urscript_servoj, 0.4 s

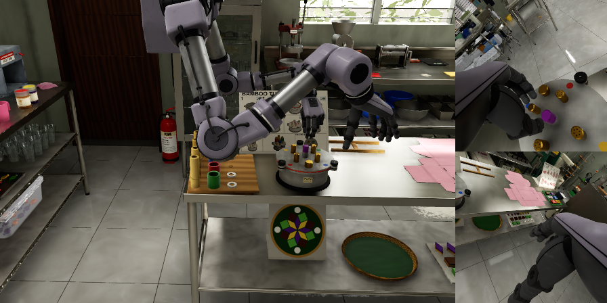R joints 11 30 122 48 -92 -12, 481 -310 413, 0 0 -100, 82 57 0, 96, tips 15 -12 123, 26 105 124, 5 106 125, -16 106 122, -40 102 103. L joints 9 10 94 47 -94 -74, 443 231 208, 0 0 -100, -17 98 0, 35, tips 14 -22 124, 23 -72 125, 5 -72 125, -11 -40 66, -27 -37 59. Torso joints 706. Base. Camera 170 -1224 806, -2 90 -43, 100 3 0
servoj([0.2001, 0.5288, 2.1319, 0.8374, -1.6074, -0.2015]) # right
rq_move(0) # right
set_thumb([0.015, -0.012, 0.123]) # right
set_index([0.026, 0.105, 0.124]) # right
set_middle([0.005, 0.106, 0.125]) # right
set_ring([-0.016, 0.106, 0.122]) # right
set_little([-0.040, 0.102, 0.103]) # right
servoj([0.1560, 0.1786, 1.6423, 0.8130, -1.6403, -1.2869]) # left
rq_move(162) # left
set_thumb([0.014, -0.022, 0.124]) # left
set_index([0.023, -0.072, 0.125]) # left
set_middle([0.005, -0.072, 0.125]) # left
set_ring([-0.011, -0.040, 0.066]) # left
set_little([-0.027, -0.037, 0.059]) # left
set_torso([0.706])
set_base([0.000, 0.000, 0.0000])

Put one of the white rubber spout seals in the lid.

servoj([0.1581, 0.1802, 1.6452, 0.8169, -1.6463, -1.2810]) # left
rq_move(152) # left
set_thumb([0.014, -0.017, 0.126]) # left
set_index([0.023, -0.078, 0.127]) # left
set_middle([0.005, -0.067, 0.122]) # left
set_little([-0.027, -0.037, 0.060]) # left
set_base([0.000, 0.000, -0.0002])
